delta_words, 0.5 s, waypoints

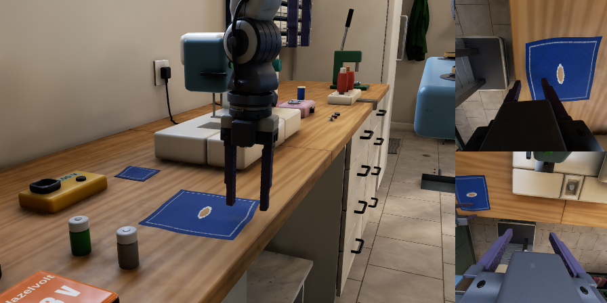R 146 13 894, 0 100 0, 42 0 91, 80. L 30 254 627, -2 100 1, -94 -3 34, 44. Camera 285, 0 27 96, 100 1 0

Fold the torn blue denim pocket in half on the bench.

R right 0 L left 2 down 20 near 1 ccw 1
